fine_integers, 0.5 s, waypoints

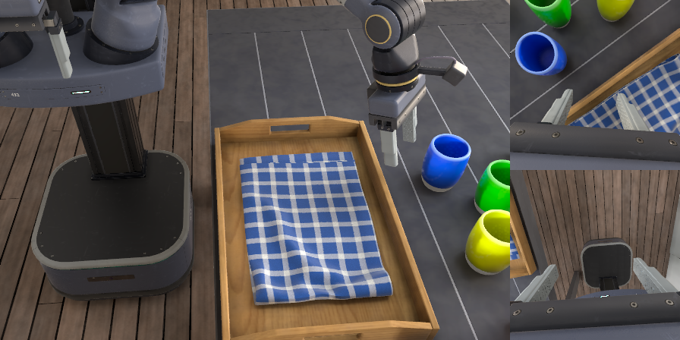R 438 80 1053, 0 0 -100, 0 -100 0, 110. L 480 659 897, 18 21 -96, 75 -66 0, 63. Camera 1054 362 1457, -69 6 -72, 8 100 1
43841,7998,105263,31394,-4,-35,11000,47963,65898,89696,-27316,-12429,-3840,6316

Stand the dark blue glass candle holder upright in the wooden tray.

43836,7949,105263,31400,-7,-36,11000,46173,69588,89682,-27328,-12438,-3831,8916
